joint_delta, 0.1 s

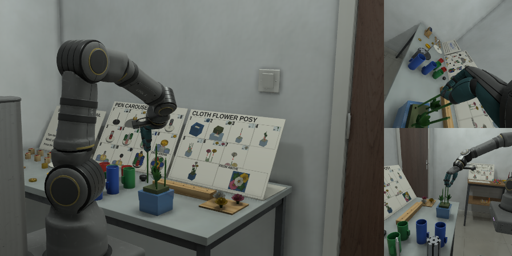R joints 63 0 68 117 59 44 -93, 454 160 203, 16 16 -97, 49 85 22, 0, tips 14 36 103, 14 48 105, 4 46 106. Torso joints 490. Base. Camera -529 -756 491, 79 59 -16, 61 -80 2

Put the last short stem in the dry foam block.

R493521504507488476498501t500502499i500499500m500499500
